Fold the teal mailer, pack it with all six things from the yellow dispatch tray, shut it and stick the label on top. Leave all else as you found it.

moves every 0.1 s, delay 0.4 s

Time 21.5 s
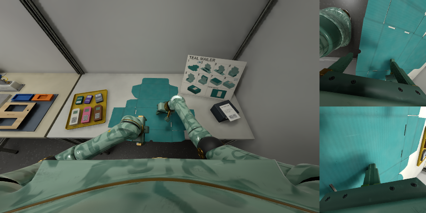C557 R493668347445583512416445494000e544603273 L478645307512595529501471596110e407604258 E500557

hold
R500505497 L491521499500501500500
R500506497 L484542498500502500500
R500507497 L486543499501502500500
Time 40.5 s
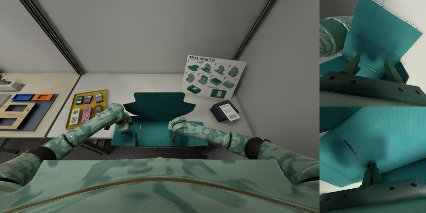C557 R527668322510594534404500528002e585599273 L451665316517598495468510594070e397597264 E500557

L485497510493473495500
L485498510491472495500
L486499510490471494500
L486500510489471494500
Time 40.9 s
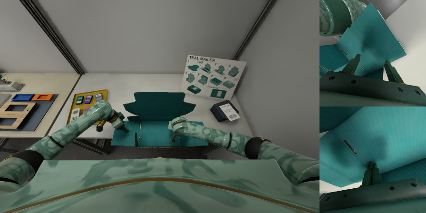C557 R527668322510594534404500528002e585599273 L443663321528596498437520575070e392594261 E500557

L487500511489471495500
L489499513490473495500e502501502
L492500516493480496500
L495501519495487498500
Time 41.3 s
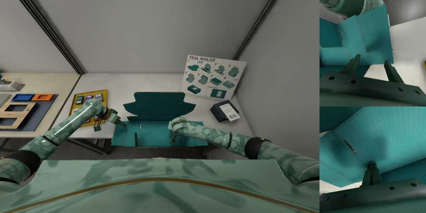C557 R527668322510594534404500528002e585599273 L436662325537593498413535536070e390593261 E500557

L499500527498493499500
L502500531
L502500521
hold
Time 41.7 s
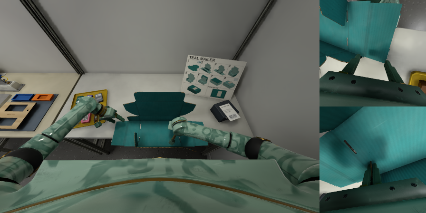C557 R528668322510594534404500528002e585599273 L433662331542591499409542502070e392593264 E500557

hold
hold
hold
hold
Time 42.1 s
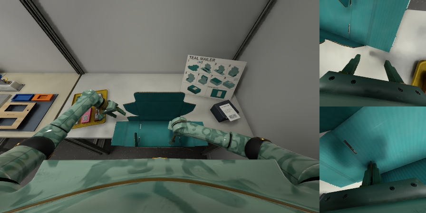C557 R527668322510594534404500528002e585599273 L433662340542591500409542501070e396593272 E500557

hold
L500501502
hold
L500501501
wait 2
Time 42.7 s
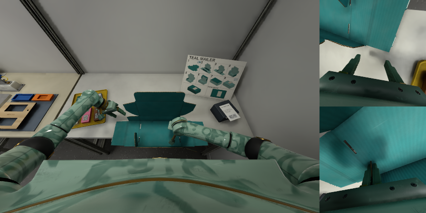C557 R527668322510594534404500528002e585599273 L433662340542591500409542501070e396593272 E500557

L512500499
L523501496
L521502487
L511502478502500500500
L508502474507499502500
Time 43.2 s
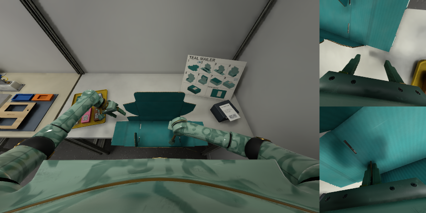C557 R528668322510594534404500528002e585599273 L435662340542591500409542501070e397593271 E500557

L511502475511499504500
L516502478512500508500
L519502483511499512500e506510476
L523502487509497516500
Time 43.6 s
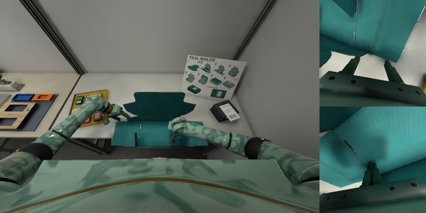C557 R528668322510594534404500528002e585599273 L442663331541591505409541502070e394595263 E500557

L525502492506496518500
L526501497504495519500
R500510499 L532503500505495517500
L532502508508497511500
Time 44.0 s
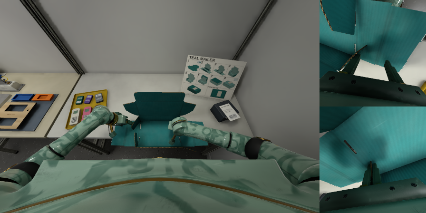C557 R528668322510594534404500528002e585599273 L450663323524595522403524506070e396600252 E500557

L528501514510499505500
L519501517509500501500
L512501515506500500500
L500501501501500500500
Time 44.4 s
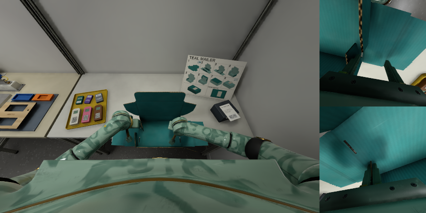C557 R527668322510594534404500528002e584600273 L461663323501595532400501500070e410606253 E500557

L486501487498500500500
L470501485497500500500
L461500489
L460501489e463485487
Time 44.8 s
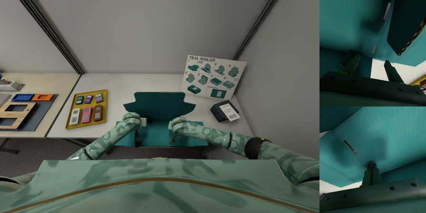C557 R527668322510594534404500528002e585599273 L466663327500592540400500500070e414608254 E500557

L463502484
L469501477500498499500
R500509499 L476502469500494498500
R500504499499500500500 L486503467500486495500
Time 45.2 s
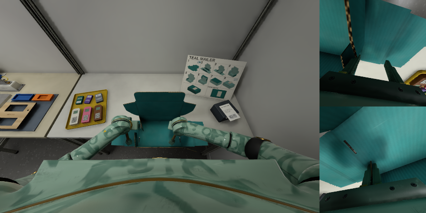C557 R528668322510594534404500528002e585599273 L451664321500593537400500500070e401603248 E500557

R500500500 L494503467500478491500
R500499500 L499503467500473489500
L500503467500472489500
R500499500501500500500 L500503471501474490500e508497466
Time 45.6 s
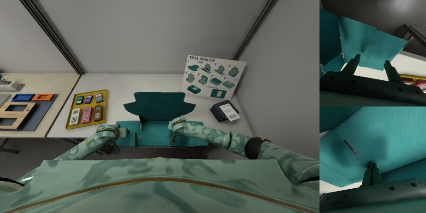C557 R528668322510594534404500529002e585599272 L440664308500593538401505489070e391598236 E500557

R499500500 L502504475502476489500
R500506499500500500500 L504505480505476487500
R500510499 L505507484509475485500
R501510498e499499502 L506508487512475484500
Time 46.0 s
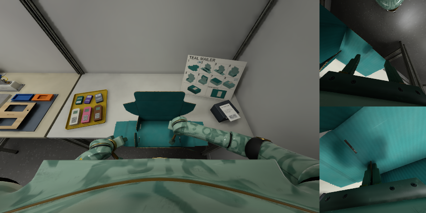C557 R528668322510594533404500528002e585599272 L440665293500593538416521450070e394597220 E500557

R501510498499500500500 L507507491513477485500
L506507493513478485500
L505507493514478485500e543496466
L505507492514477485500e555495468
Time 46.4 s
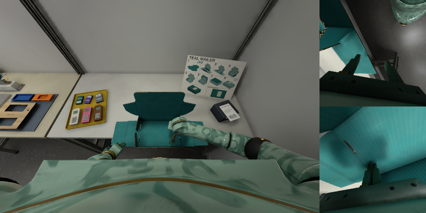C557 R527668322510594534404500528002e585599274 L442668286504587549447544427070e401594204 E500557

L505506492512479487500
L504504494507487492500
L502502498
hold
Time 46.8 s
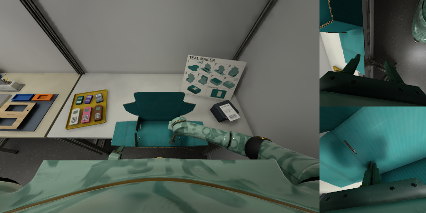C557 R527668322510594534404500528002e585599274 L444671282503574567487567427070e420592189 E500557

hold
hold
hold
L501499501
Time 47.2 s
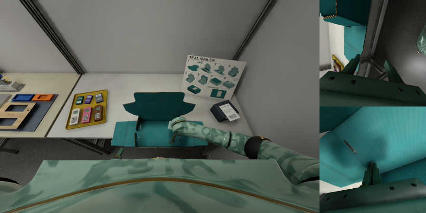C557 R527668322510594534404500528002e585599273 L445672281500570572500572430070e431591185 E500557

hold
hold
hold
Le505500499
Le513499498
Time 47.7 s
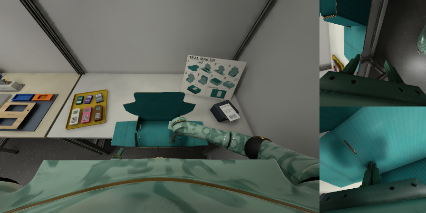C557 R527668322510594534404500528002e585599274 L445672281500570572500572430070e431591185 E500557

Le517499497
Le518499498
Le517498499
Le516498499
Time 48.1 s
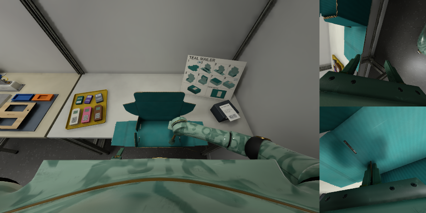C557 R527668322510594534404500528002e585599273 L446672281500570572500572430070e434591185 E500557

L500501500501500500500e515500500
L502510502505497496500
L504520504509493493500
L505523507510493492500
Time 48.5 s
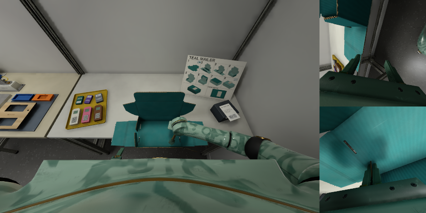C557 R527668322510594534404500528002e585599274 L445672281500570572500572430070e441590184 E500557

L505522509509493492500
L503517515507495494500
L501512521504498497500
L500509523503499498500
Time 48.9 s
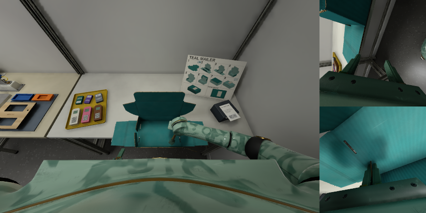C557 R527668322510594534404500528002e585599273 L447679282500561579512579439070e445594188 E500557

L501505520502499498500
L502495513501499498500
L503484506500499498500
L505479503500499498500
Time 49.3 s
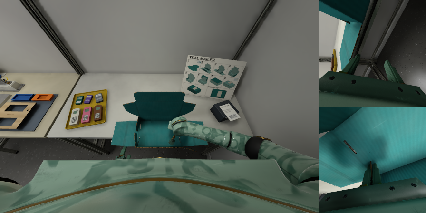C557 R527668322510594534404500528002e585599273 L448685290500554584520583447070e446600197 E500557

L506479502500499498500
L509480503501500497500
L511480503501501497500
R501512497 L513481503499502497500
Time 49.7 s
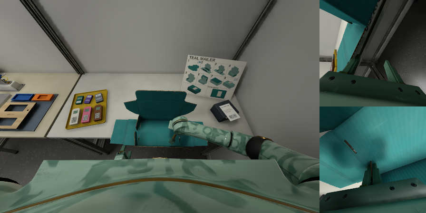C557 R527668322507594532404497529002e586599274 L449680293500554584524582448069e446600196 E500557

L515482503497503496500
L517482504495503495500
L517483504492503495500
L515485503489503495500e495498498
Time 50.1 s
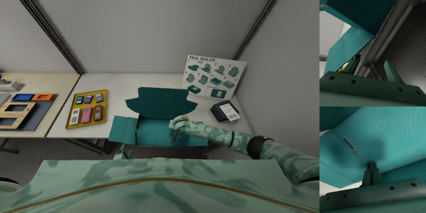C557 R528667323506594532404496529003e587598274 L452673293502554584528580448069e447597192 E500557

L515486504487503494500e495502502
L514486507487503495500e501504506
L513485508489503497500e506505508
L511483508492502498500e508504507
